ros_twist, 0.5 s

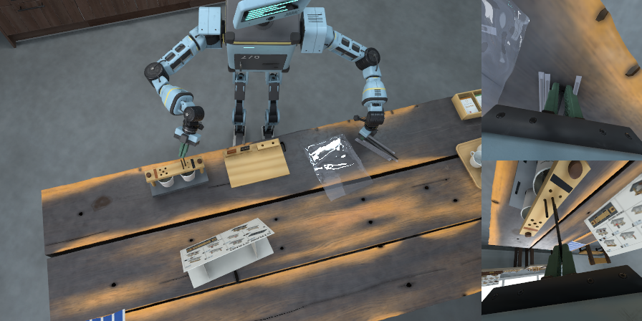R 626 -366 1054, 63 -31 -72, 43 90 -1, 5. L 378 584 773, 0 0 -100, -72 69 0, 13. Base. Camera 1390 -88 2741, -40 0 -92, -1 100 0

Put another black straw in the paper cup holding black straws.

right_twist: {linear: {x: -0.001, y: 0.000, z: -0.137}, angular: {x: 0.00, y: 0.00, z: 0.00}}
right_gripper: {position: 0.000}
left_twist: {linear: {x: 0.009, y: 0.009, z: -0.001}, angular: {x: 0.00, y: 0.00, z: 0.00}}
left_gripper: {position: 0.000}
cmd_vel: {linear: {x: 0.000, y: 0.000}, angular: {z: 0.000}}
